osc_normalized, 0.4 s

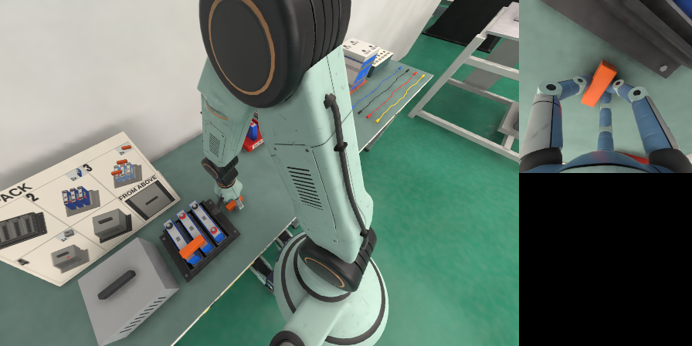R 300 45 16, 0 1 -100, 100 -2 0, 11, tips 0 -29 146, 6 3 146, -5 3 146. Base. Camera 26 162 650, 39 -37 -84, -69 -72 0

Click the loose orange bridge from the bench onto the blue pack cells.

[0.000, 0.000, 0.021, 0.000, 0.000, 0.000, 0.64, 0.000, 0.011, -0.006, -0.011, -0.006, -0.012, 0.012, -0.006, -0.012, 0.000, 0.000, 0.000]
